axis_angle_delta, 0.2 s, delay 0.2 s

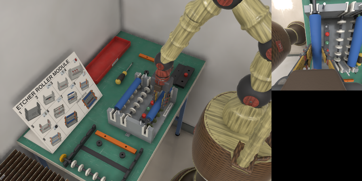R 404 3 129, 0 0 -100, 100 -1 0, 34. Base. Camera 95 818 1232, 31 -57 -76, -88 -48 0

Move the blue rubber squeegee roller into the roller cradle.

position: 0.0 0.1 4.2; rotation: 0.50 0.87 0.02 0.1; gripper: 2.5
base: 0.0 0.0 0.0
